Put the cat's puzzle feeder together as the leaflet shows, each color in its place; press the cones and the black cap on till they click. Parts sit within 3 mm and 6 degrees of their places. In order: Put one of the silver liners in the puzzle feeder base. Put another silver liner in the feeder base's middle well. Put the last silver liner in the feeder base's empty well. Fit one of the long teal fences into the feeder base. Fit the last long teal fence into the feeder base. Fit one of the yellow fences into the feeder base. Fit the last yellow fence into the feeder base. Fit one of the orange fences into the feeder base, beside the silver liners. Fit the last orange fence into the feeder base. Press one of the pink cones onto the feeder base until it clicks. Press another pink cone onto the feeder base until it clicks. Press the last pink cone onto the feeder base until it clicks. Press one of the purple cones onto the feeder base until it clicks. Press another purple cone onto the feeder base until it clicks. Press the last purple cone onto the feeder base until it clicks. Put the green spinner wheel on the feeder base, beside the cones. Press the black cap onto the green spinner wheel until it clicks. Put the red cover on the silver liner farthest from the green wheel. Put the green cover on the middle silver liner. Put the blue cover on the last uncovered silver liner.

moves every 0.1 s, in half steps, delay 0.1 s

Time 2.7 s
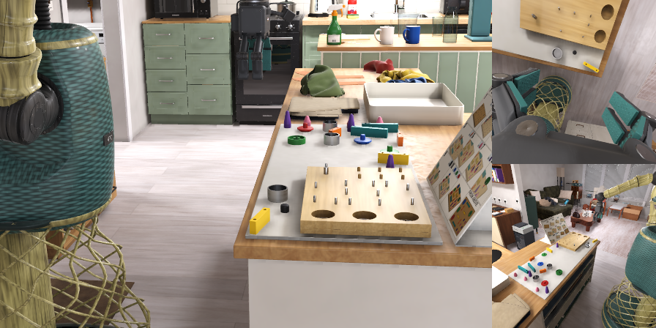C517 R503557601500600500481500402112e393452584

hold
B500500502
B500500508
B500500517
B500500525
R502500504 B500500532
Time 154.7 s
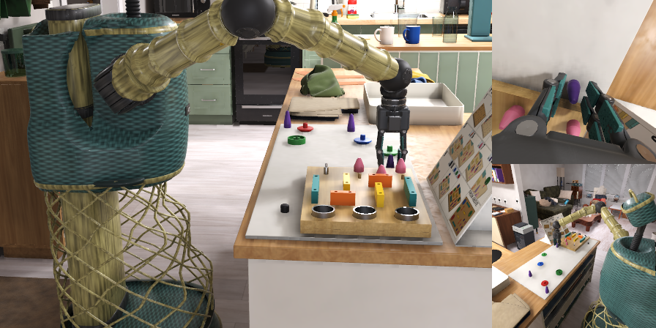C517 R593628663500600499599500489038e500524604

R500504500
hold
R500500500502500500462
hold
R500500500500500500500
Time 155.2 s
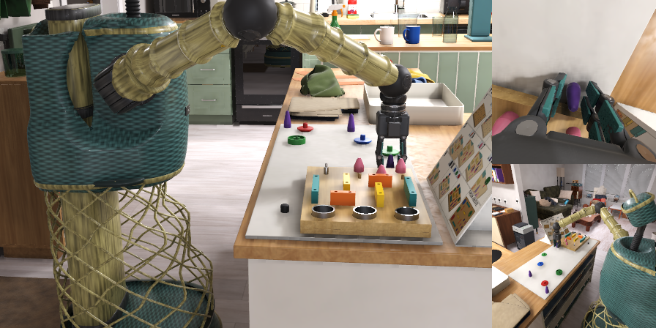C517 R593631664500600500599500489035e500525604

hold
hold
hold
hold
R500494500
R500486500
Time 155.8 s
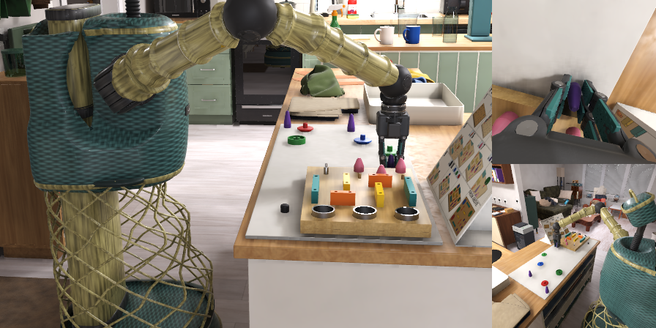C517 R593631663500600500599500489022e500525604

R498472500
R496464502
R498468502e492492496
R500478500
R502492498
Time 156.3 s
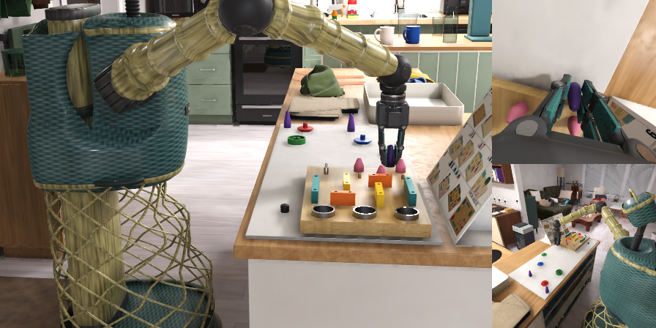C517 R592623663500600500599500489022e498522603

hold
hold
R500498502
hold
R500492502
R498482500500502500500
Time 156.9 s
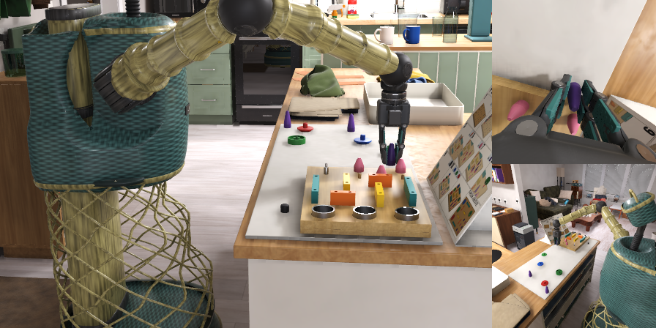C517 R593622663500600500599500489022e498522603

R498466492500510500500
R501452482500520500500
R501448470500534500500e476478493
R500456460500548502500e474480491
R500472446500562502500e474482491
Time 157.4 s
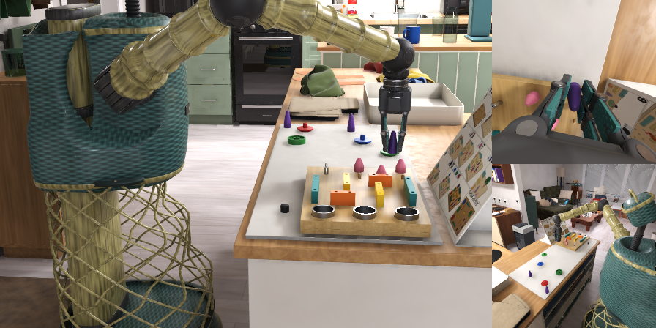C517 R593612658500600500595500469022e494517602

R501488434498572500500e476486489
R503496430498576500500e478488489
R503498430500578500500e480488491
R503498436500572500500e484488495
R500500448498560500500e488490498
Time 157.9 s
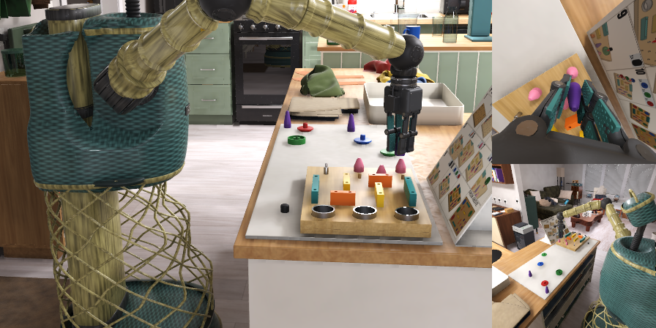C517 R594610640500600501553501415022e487514599

R500500462498544500500
R501502476500530500500
R501512488500516500500
R500522498498506500500
R500530502
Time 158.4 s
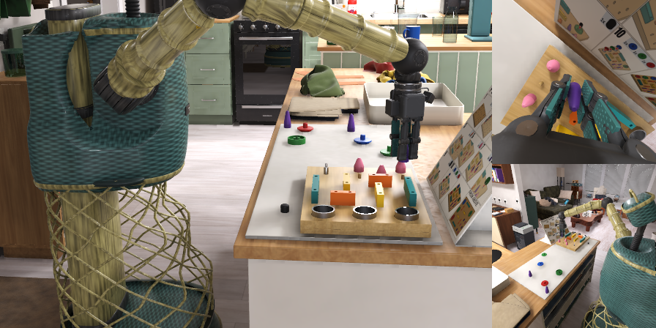C517 R594612632500600500523500403022e486512599

R502530504500500500500
R502520502
R500510502
hold
hold
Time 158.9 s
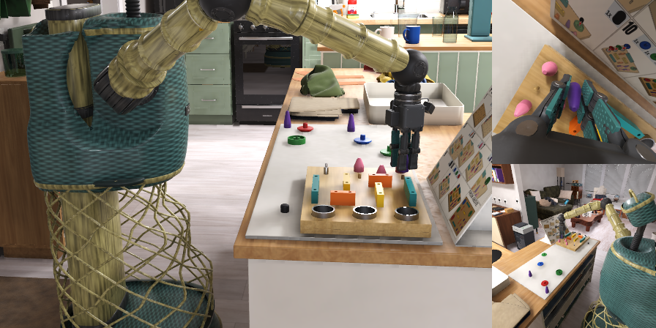C517 R594617632500600500523500403022e488514599

R500498500
hold
hold
R500504500
R498510500e500510494
R498516500
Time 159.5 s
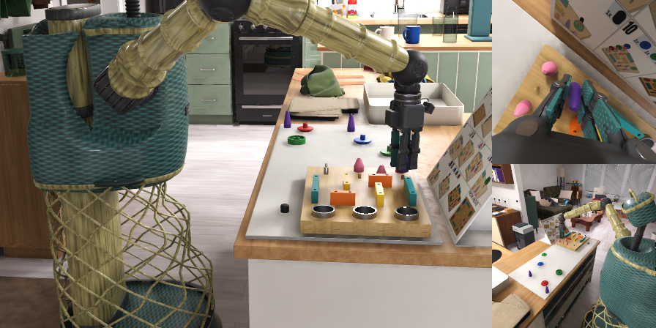C517 R594618632500600500523500403022e488515599

R498518500
R498520502
R498522502
R498518502
R498518502
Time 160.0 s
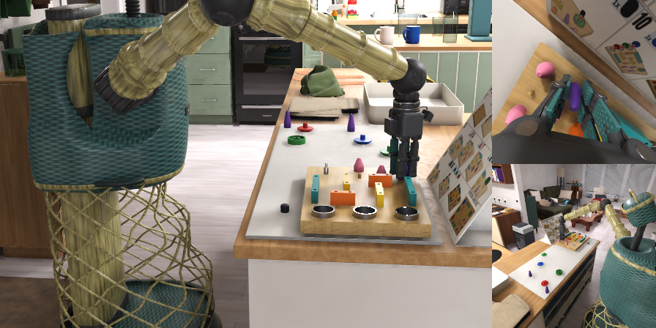C517 R594623632500600500523500403022e489516599

R498518502
hold
hold
R498514502
R498508502500500502515
R498508502500500502514
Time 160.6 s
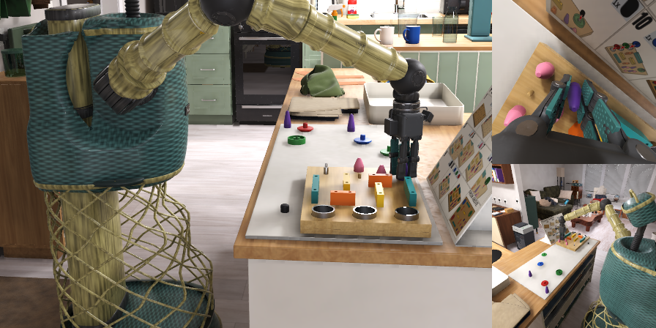C517 R594623632501600500523499403022e489516599

hold
hold
hold
R500492500
R500482500
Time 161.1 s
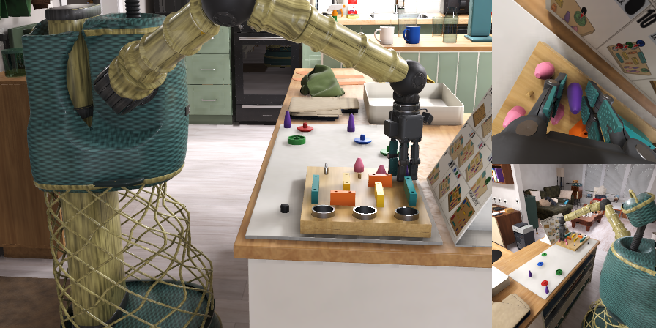C517 R593624632500600500523500403036e489516599

R502462498e488492496
R504442498
R504432500
R502434504500500500500
R499452518
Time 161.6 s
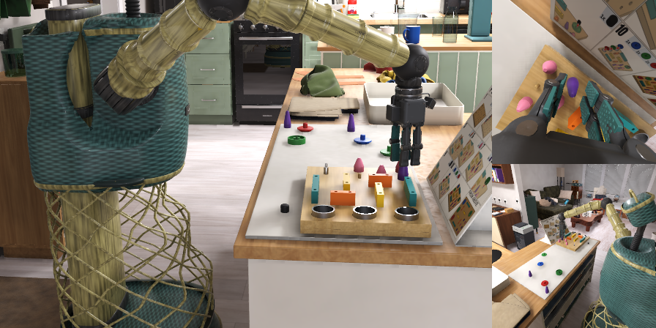C517 R594610632500600500523500403036e485511600

R497474532500500500504e500488508
R496488556e509488516
R495494578e517482529
R492498600e524480539
R489504612e530480545
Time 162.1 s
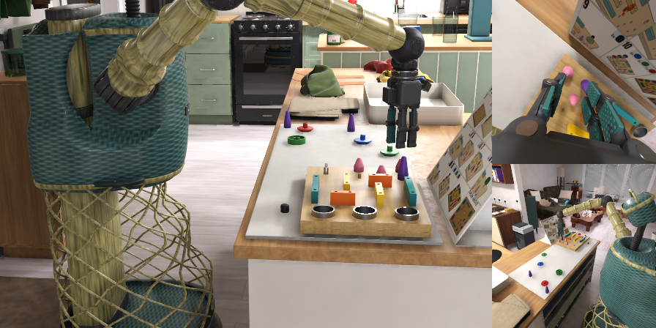C517 R594605643500600500523500403040e487507604

R493506626e538478558
R496504636e541478566
R494508640e545482572
R494512642e547486576
R494512638e545488580
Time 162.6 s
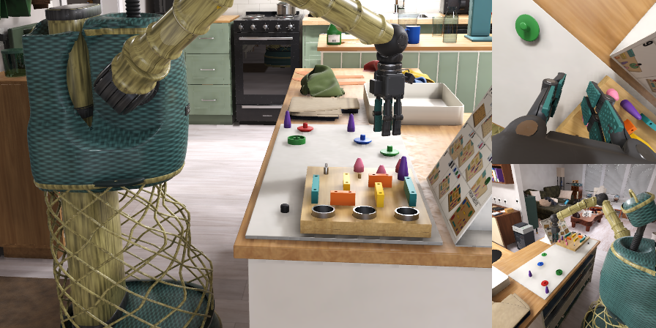C517 R591607682500600499523499403040e500501625

R494508636e543488582
R490506634e539490584
R490504636e536492586
R492506634e536498588
R494504634e536500592
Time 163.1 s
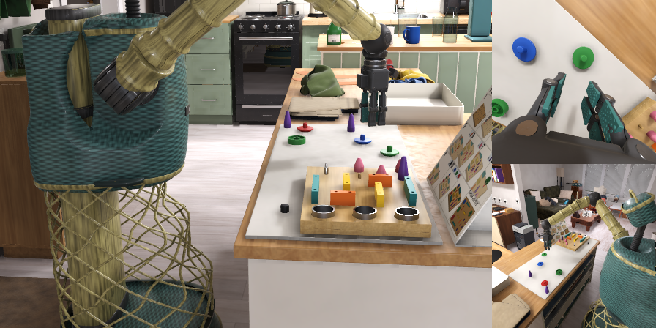C517 R589609716500600499523499403040e509498644

R494504638e534504596
R494502640e530506601
R496500638e526510601
R496500634e524514599
R497500624e520514593
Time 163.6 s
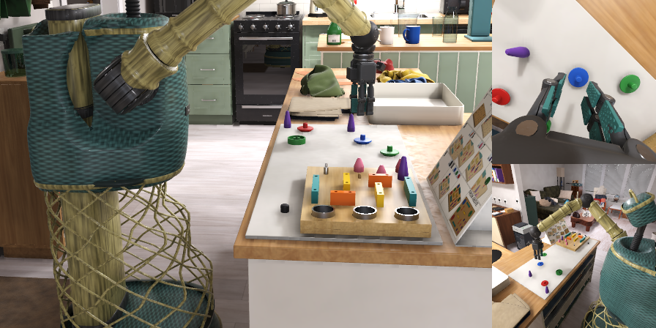C517 R588610754500600499523499403040e517499672

R495500612e514516585
R494502592
R495506570
R496512544
R495518524
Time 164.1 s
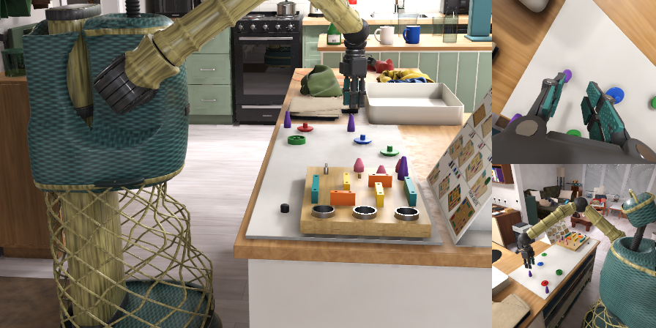C517 R586610782500600499523499403040e521503694

R496516510
R498508502
hold
R500500500
hold
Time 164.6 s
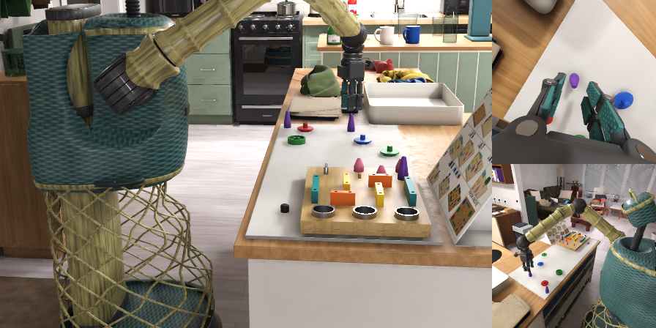C517 R586614785500600500523500403040e522504697

hold
R500506498
R500518498
R500540498e514520499
R498560498
R498568498
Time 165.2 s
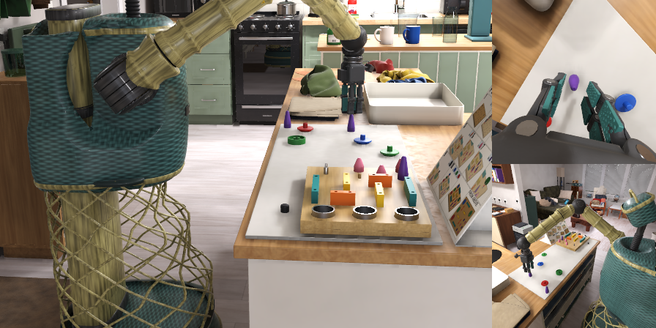C517 R586618785500600500523500403040e523507697

R498560500
R498540502
R498518500
R500504500
R500500500
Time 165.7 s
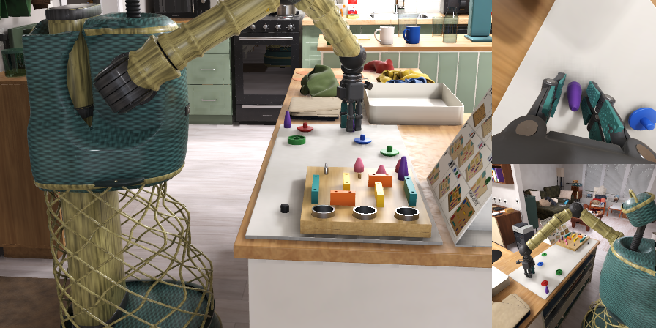C517 R585631785500600500523500403040e526512700

R500500500500500500460
hold
hold
hold
hold
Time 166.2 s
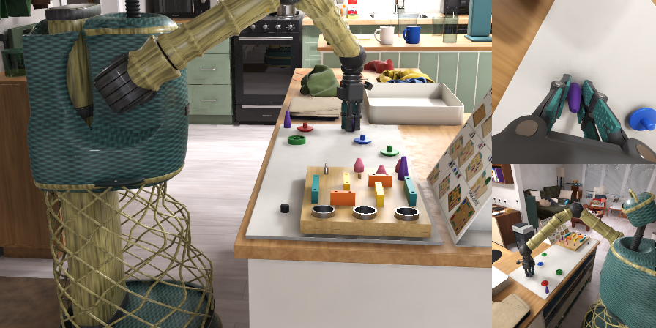C517 R585631785500600500523500403022e526512700

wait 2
R500494500
R500484500
R500470500e497492488
R498460500
R498466500
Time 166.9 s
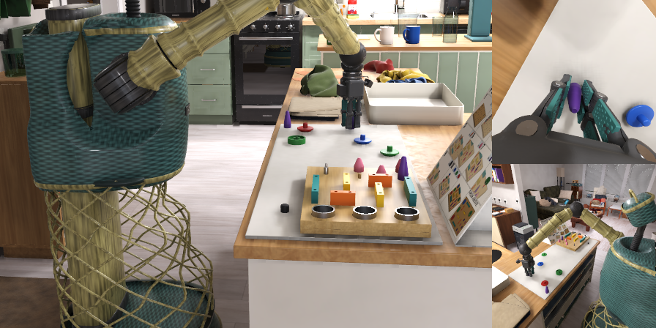C517 R585627784500600500523500403022e525510698

R500478502
R500492502
hold
hold
hold
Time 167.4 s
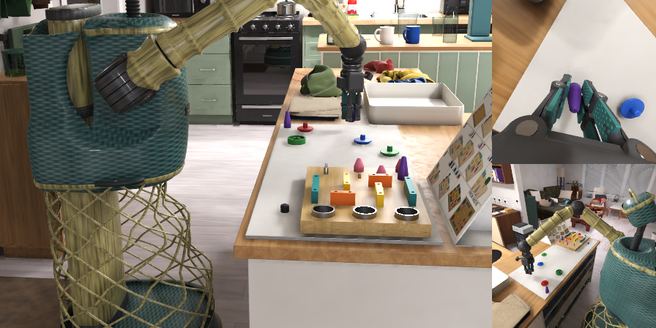C517 R585623785500600500523500403022e524508698

R500498498
R500496492
R499496476
R500496460
R501496436
R500494416e491484430
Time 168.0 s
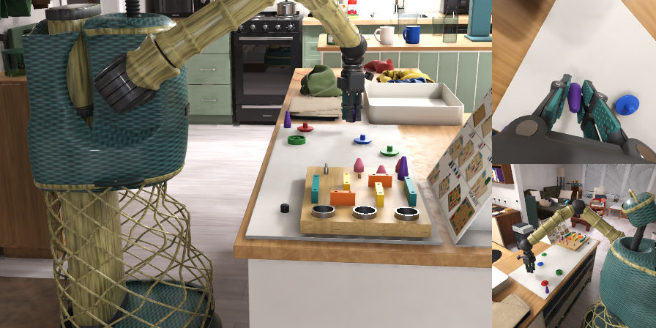C517 R585622778500600500523500403022e523506691

R497492392e488482409
R495492374e480478399
R496490366e472478395
R496488362e468484395
R498490364e466488397
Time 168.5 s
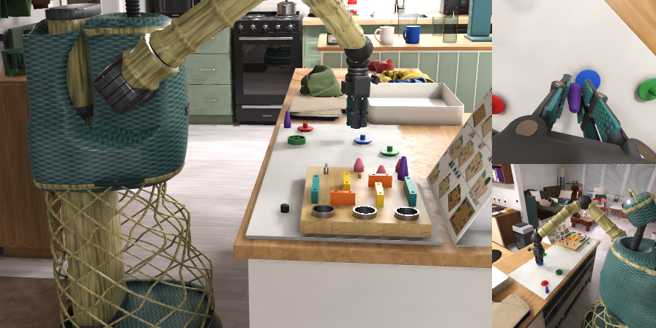C517 R585620745501600501523500403022e517500663

R500490366e464490402
R498488368e462494404
R494488366e456496404
R494486362e452498404
R494488362e450502406
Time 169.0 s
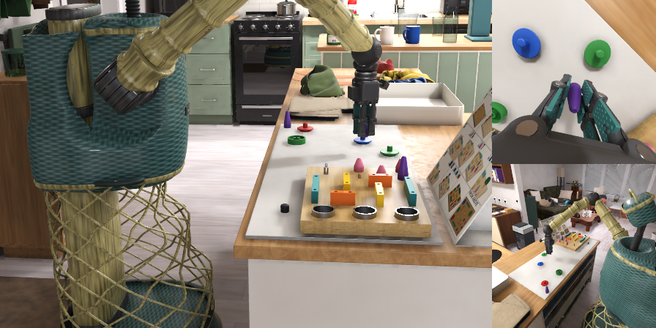C517 R583617708500600501523500403022e505499635

R496490362e448508410
R496490364e447512416
R498490366e447514422
R497488372e449514428
R497494386e457516438
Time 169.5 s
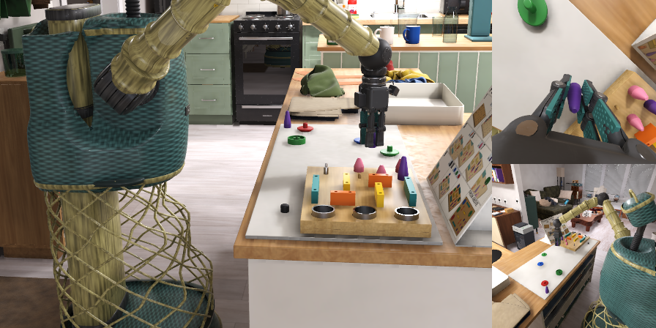C517 R582615671500600501523501403022e490502611

R498498402e464516450
R501496426
R502494452
R503498472
R501506486
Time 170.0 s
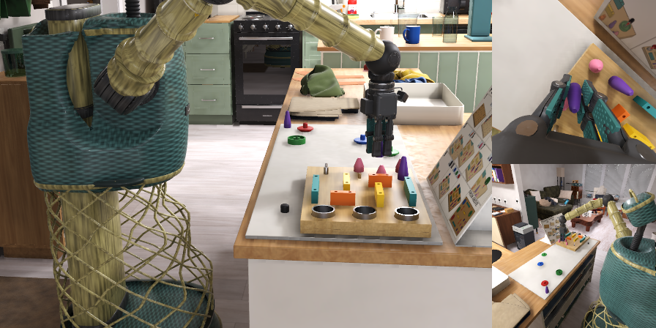C517 R582614649500600500523500403022e483505602

R500514494
R500520500
R502516502
R502506502
R500500500
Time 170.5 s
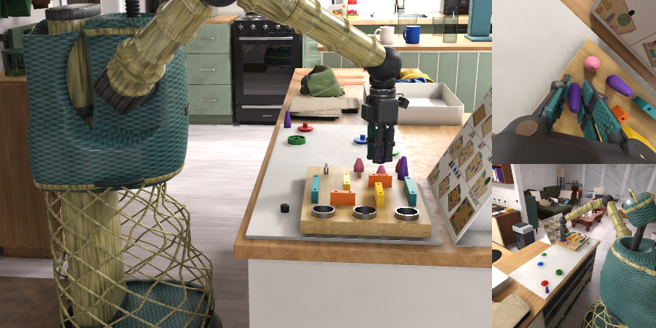C517 R582617648500600500523500403022e484506603

hold
hold
hold
R500504502
R500508504
R500514502
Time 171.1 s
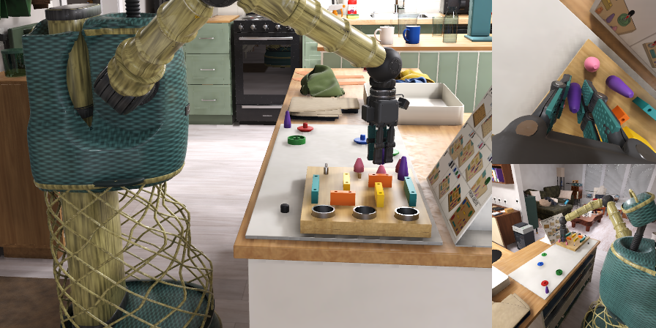C517 R582618648500600500523500403022e485507603

R500516500e506512494
R500520500
R500522500
R500520502
R498516502
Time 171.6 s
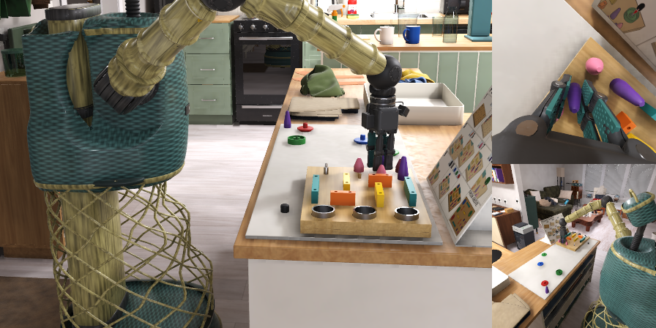C517 R582623648500600500523500403022e487509602

hold
hold
R498508500
R498504500502500502515
R500504500502500502514
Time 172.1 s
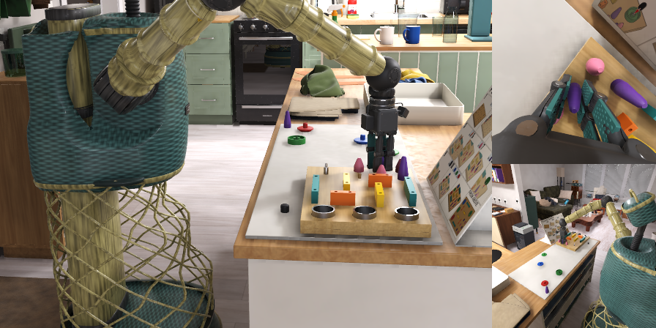C517 R582623648501600500523500403022e487509602

R500502500
hold
hold
R500492502
R500482502
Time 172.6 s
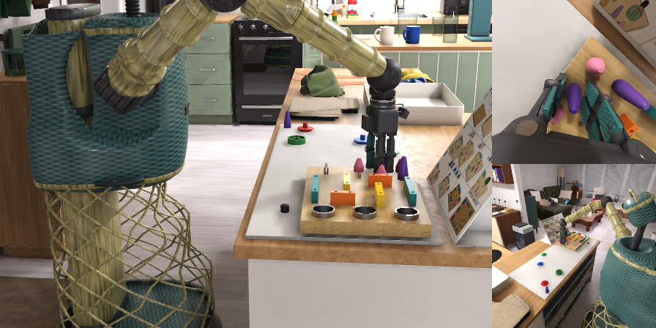C517 R582623648500600501523501403036e487509602

R500460502
R502440504e482482501
R500432506e480480501
R498434508e480478503
R495452516e488480507
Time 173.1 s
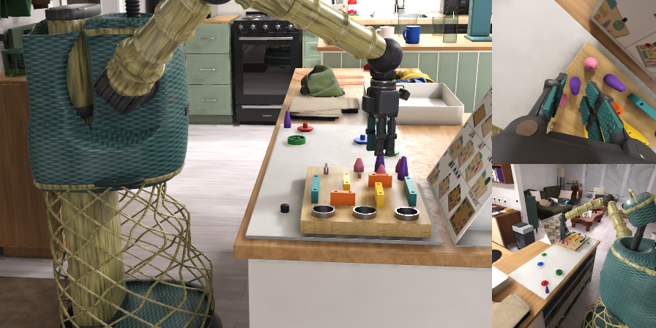C517 R582609649500600501523501403036e482504602

R491472528498500500504e496484512
R482492549e503484518
R475502571e509480524
R470502593e514474537
R465500609e518470547
